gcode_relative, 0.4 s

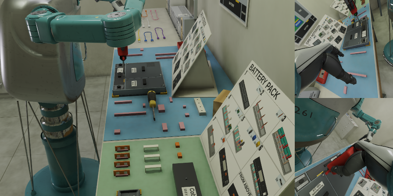R 338 -4 195, -4 8 -100, -38 92 9, 33, tips 29 13 124, 21 63 125, 3 59 124. L 323 370 169, 0 0 -100, -63 78 0, 61, tips 15 6 124, 15 -96 127, 6 -43 74. Base. Camera 402 -1372 624, 2 89 -45, 100 -4 -5

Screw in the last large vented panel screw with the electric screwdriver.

T1 G91 G1 X0.3 Y-0.6 Z1.9 A0.2 B-0.3 C0.5 S18.4
T1 M100 (thumb) -3.1 0.2 -0.8
T1 M100 (index) -0.3 1.1 -0.1
T2 G91 G1 X0.0 Y0.0 Z0.0 A0.0 B0.0 C0.0 S60.6
